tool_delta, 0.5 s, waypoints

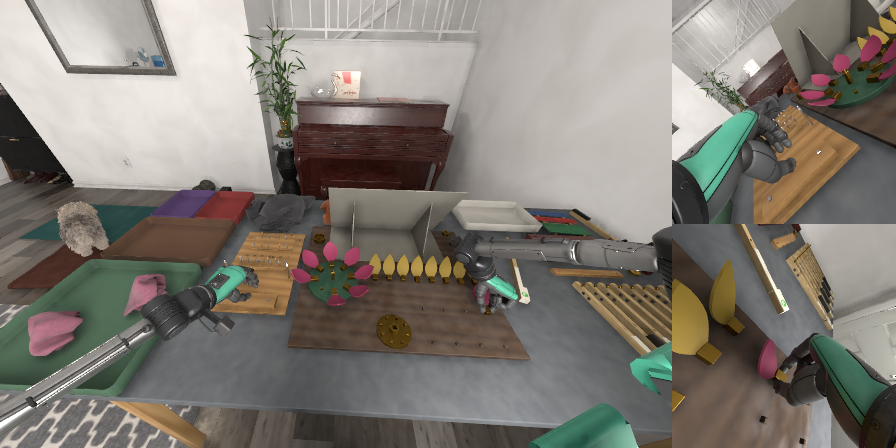R 440 567 369, -1 96 -26, 100 0 -4, 2, tips 15 35 124, 16 60 125, 7 44 68, -10 40 60, -20 40 54. L -227 514 386, 14 91 40, -31 42 -85, 15, tips 15 -31 125, 21 -62 126, 4 -62 126, -12 -62 122, -28 -65 109. Base. Camera 594, 1 60 80, 100 -2 0

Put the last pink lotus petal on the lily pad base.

R494500483500500500498t501513496i502486495m500500496r500501497l500501497 L500500500500500500499t500500500i500500500m500500500 B500500500
